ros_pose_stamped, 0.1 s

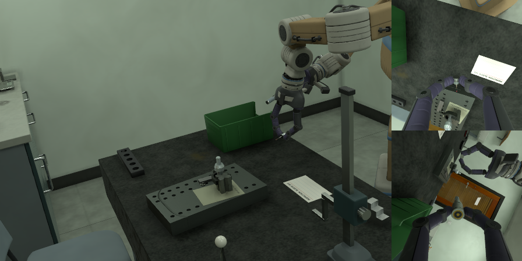R 402 195 184, 45 89 -10, -34 28 90, 18, tips 0 -16 146, 0 19 146. L 358 392 129, 21 -1 -98, -88 43 -20, 7, tips 0 11 145, 0 -12 146. Camera 30 1615 698, 41 -83 -39, -91 -39 -13
right_pose: {position: {x: 0.4017, y: 0.1948, z: 0.1843}, orientation: {x: 0.013, y: 0.742, z: 0.602, w: 0.295}}
right_gripper: {position: 0.0183}
right_thumb: {thumb_x: 0.0000, thumb_y: -0.0156, thumb_z: 0.1460}
right_index: {index_x: 0.0000, index_y: 0.0192, index_z: 0.1462}
left_pose: {position: {x: 0.3583, y: 0.3923, z: 0.1293}, orientation: {x: -0.530, y: 0.841, z: -0.063, w: 0.086}}
left_gripper: {position: 0.0066}
left_thumb: {thumb_x: 0.0000, thumb_y: 0.0112, thumb_z: 0.1451}
left_index: {index_x: 0.0000, index_y: -0.0120, index_z: 0.1456}

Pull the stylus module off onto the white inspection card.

right_pose: {position: {x: 0.4020, y: 0.1948, z: 0.1847}, orientation: {x: 0.013, y: 0.742, z: 0.601, w: 0.295}}
right_gripper: {position: 0.0035}
right_thumb: {thumb_x: 0.0000, thumb_y: 0.0034, thumb_z: 0.1368}
right_index: {index_x: 0.0000, index_y: -0.0092, index_z: 0.1332}
left_pose: {position: {x: 0.3204, y: 0.4249, z: 0.1092}, orientation: {x: -0.524, y: 0.848, z: -0.013, w: 0.073}}
left_gripper: {position: 0.0000}
left_thumb: {thumb_x: 0.0000, thumb_y: -0.0059, thumb_z: 0.1367}
left_index: {index_x: 0.0000, index_y: 0.0133, index_z: 0.1319}
